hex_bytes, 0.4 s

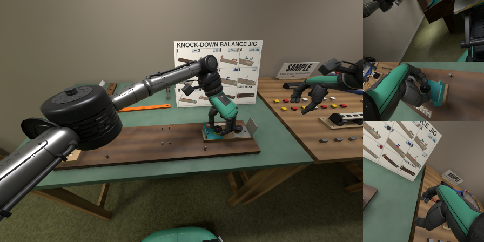R 431 290 367, 0 100 0, 12 0 99, 46, tips 15 16 124, 24 78 126, 7 77 125, -10 40 66, -21 39 59. L 140 364 316, 0 100 0, -75 0 67, 27, tips 16 -24 125, 24 -66 125, 6 -66 125, -10 -43 56, -22 -42 51. Base. Head -5 38. Camera 435, 1 72 70, 100 -1 0

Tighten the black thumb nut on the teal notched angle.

80080080080080080083E8008008008008008008008008008008008008008008008008008008008008009E37FF8268008007C67FE8007CB7FF80880E84F801814849800800800800800
